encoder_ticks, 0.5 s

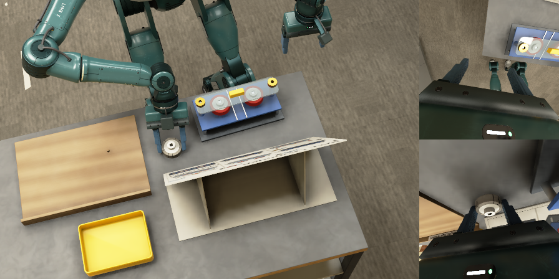R joints 90 44 -110 114 -131 73 98, 499 -201 18, 49 -15 -86, 29 96 0, 55. L joints 101 46 -86 101 -80 100 -136, 453 202 192, -1 0 -100, -22 -98 0, 88. Torso joints 305. Base. Camera 1282 -344 1533, -44 14 -88, 38 92 -4
3071,2552,797,3343,557,2881,3160,55,3197,2571,1068,3203,1142,3185,504,88,305,0,0,2048

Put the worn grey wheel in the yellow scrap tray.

3119,2566,797,3353,604,2887,3135,44,3200,2570,1069,3201,1144,3188,503,88,303,0,0,2048
